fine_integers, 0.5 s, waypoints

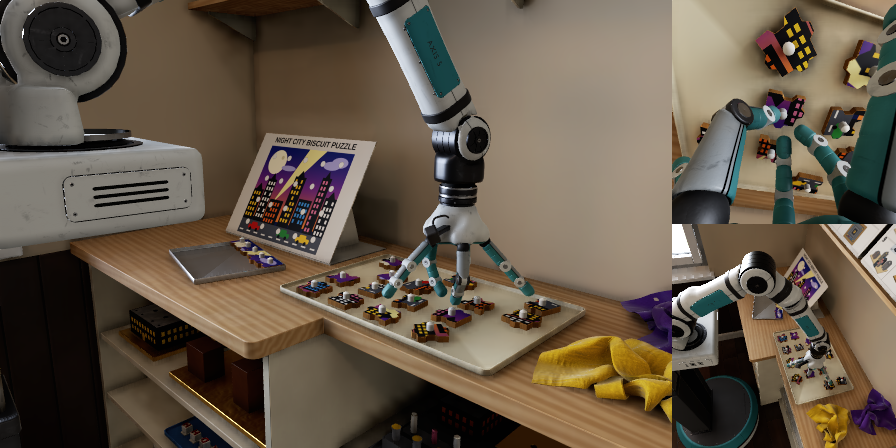R 595 -99 54, -1 0 -100, 57 82 0, 24, tips 0 -20 147, 113 -36 129, 12 16 147, -12 16 147, -113 -37 129. Base. Camera -81 -649 371, 60 77 -23, 79 -62 0
59503,-9872,5371,-9353,-29923,-3,2437,0,-2036,14669,11253,-3638,12915,1183,1589,14667,-1210,1641,14670,-11273,-3670,12928,0,0,0

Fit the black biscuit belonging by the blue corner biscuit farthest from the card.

59499,-9988,4701,-9374,-29965,62,2484,0,-1993,14622,11288,-3679,12990,1165,1596,14635,-1236,1665,14685,-11200,-3591,12997,-4,19,-2
